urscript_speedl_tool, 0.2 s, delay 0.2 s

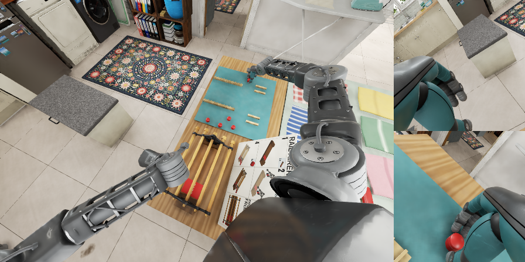R 378 698 731, 0 100 0, 14 0 99, 28, tips 15 24 124, 24 67 125, 6 67 125, -10 40 66. L -170 552 118, -8 100 4, 92 9 -38, 28, tips 15 -25 124, 24 -68 125, 6 -68 125, -10 -40 66. Base. Camera 1588, 0 91 42, 100 0 0

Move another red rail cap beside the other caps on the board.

speedl(in_tool([0.000, 0.000, 0.000, 0.00, 0.00, 0.00]), a=5) # right
rq_move(214) # right
set_thumb([0.000, 0.010, 0.000]) # right
set_index([0.001, -0.015, 0.000]) # right
set_middle([0.000, -0.015, 0.000]) # right
set_ring([0.000, 0.000, 0.000]) # right
speedl(in_tool([0.000, 0.000, 0.000, 0.00, 0.00, 0.00]), a=5) # left
rq_move(182) # left
set_thumb([0.000, 0.000, 0.000]) # left
set_index([0.000, 0.000, 0.000]) # left
set_middle([0.000, 0.000, 0.000]) # left
set_ring([0.000, 0.000, 0.000]) # left
set_base([0.000, 0.000, 0.00])
